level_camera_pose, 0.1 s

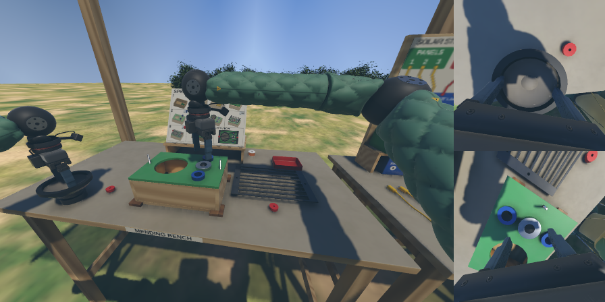R -84 225 475, 0 100 0, 59 0 -81, 73. L -561 319 434, 0 100 0, 88 0 -48, 98. Camera 397, 0 42 91, 100 0 0
R479556369500600500559500419073 L360580358500600500588500452098

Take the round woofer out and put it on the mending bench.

R479559369 L360580358500600500588501452110
